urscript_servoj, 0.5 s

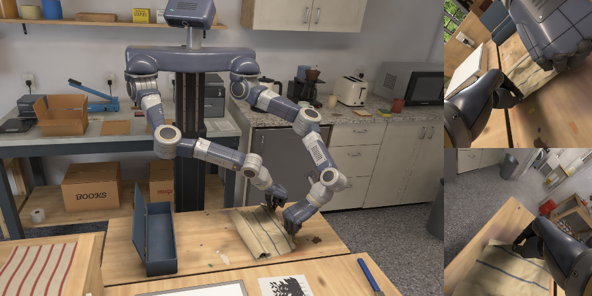R joints -21 67 -85 45 93 -46 -38, 424 262 52, 0 0 -100, -6 100 0, 0, tips 14 39 125, 17 52 126, 6 45 62, -10 43 56, -22 42 51. L joints 42 72 -97 42 122 -73 -97, 560 277 50, 0 0 -100, -6 100 0, 0, tips 10 -40 125, 18 -49 125, 7 -45 63, -10 -43 56, -22 -42 51. Torso joints 671. Base. Camera 1336 -169 777, -87 21 -44, 21 98 5
servoj([-0.3646, 1.1738, -1.4818, 0.7815, 1.6156, -0.7953, -0.6651]) # right
rq_move(255) # right
set_thumb([0.014, 0.039, 0.125]) # right
set_index([0.017, 0.052, 0.126]) # right
set_middle([0.006, 0.045, 0.062]) # right
set_ring([-0.010, 0.043, 0.056]) # right
set_little([-0.022, 0.042, 0.051]) # right
servoj([0.7382, 1.2611, -1.6864, 0.7281, 2.1220, -1.2745, -1.6872]) # left
rq_move(255) # left
set_thumb([0.010, -0.040, 0.125]) # left
set_index([0.018, -0.049, 0.125]) # left
set_middle([0.007, -0.045, 0.063]) # left
set_ring([-0.010, -0.043, 0.056]) # left
set_little([-0.022, -0.042, 0.051]) # left
set_torso([0.671])
set_base([0.000, 0.000, 0.0000])

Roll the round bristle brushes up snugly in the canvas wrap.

servoj([-0.1205, 1.2657, -1.5295, 1.1040, 1.5881, -0.8841, -0.5277]) # right
set_thumb([0.017, 0.054, 0.121]) # right
set_index([0.019, 0.039, 0.121]) # right
set_middle([0.006, 0.045, 0.063]) # right
set_little([-0.021, 0.042, 0.051]) # right
servoj([0.7347, 1.3778, -1.6754, 0.9372, 2.1321, -1.2421, -1.4615]) # left
rq_move(254) # left
set_thumb([0.016, -0.057, 0.120]) # left
set_index([0.019, -0.037, 0.120]) # left
set_middle([0.007, -0.044, 0.063]) # left
set_little([-0.021, -0.041, 0.051]) # left
set_base([0.000, 0.000, 0.0001])
